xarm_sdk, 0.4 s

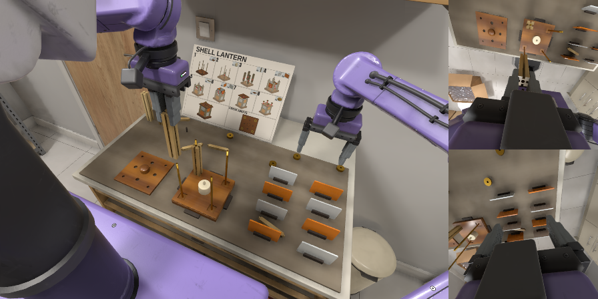R 514 -217 216, 0 0 -100, 0 -100 0, 94. L 353 119 329, 0 0 -100, -1 -100 0, 21. Base. Camera 39 -136 626, 65 26 -71, 40 -92 3
right.set_servo_cartesian([514.3, -217.2, 216.5, 179.9, 0.2, 0.1])
right.set_gripper_position(850)
left.set_servo_cartesian([352.5, 119.0, 329.3, -179.8, -0.2, -0.6])
left.set_gripper_position(190)
base.move(0.0, 0.0, 0.0)

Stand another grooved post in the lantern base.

right.set_servo_cartesian([514.6, -216.9, 216.6, 179.9, 0.2, 0.1])
left.set_servo_cartesian([347.3, 115.7, 314.2, -180.0, 0.0, -0.6])
left.set_gripper_position(0)
base.move(0.1, 0.0, 0.0)
